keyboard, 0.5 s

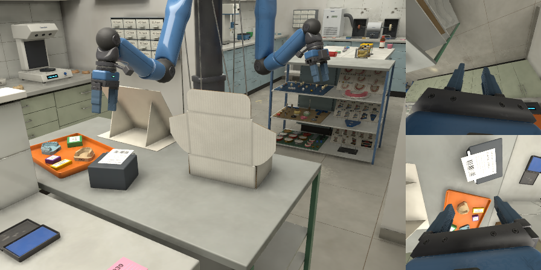R -333 312 1107, -12 98 -18, -23 -21 -95, 92. L 498 301 1464, 16 93 -34, 90 0 44, 41. Base. Camera 526, -1 35 94, 100 2 0

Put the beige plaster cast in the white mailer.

R> a71 f25 w13 i4 e36 l5
